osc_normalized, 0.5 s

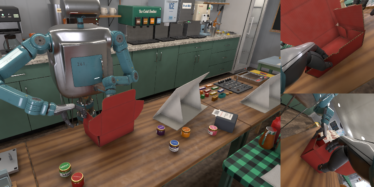R 401 -167 120, 26 44 -86, -10 90 43, 61, tips 15 9 125, 21 84 125, 5 84 125. L 346 31 47, 2 -27 -96, -100 -4 -1, 0, tips 16 -40 124, 20 -52 125, 3 -52 125. Base. Camera 1283 -382 706, -74 51 -44, 55 83 4

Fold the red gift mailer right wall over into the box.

[-0.030, 0.239, -0.055, -0.054, 0.202, 0.097, -0.27, 0.000, 0.000, 0.000, 0.005, 0.006, -0.001, 0.000, 0.000, 0.000, 0.000, 0.000, 0.000, 0.000, 0.000, 0.000, 0.99, 0.000, 0.000, 0.000, 0.000, 0.000, 0.000, 0.000, 0.000, 0.000, 0.000, 0.000, 0.000]
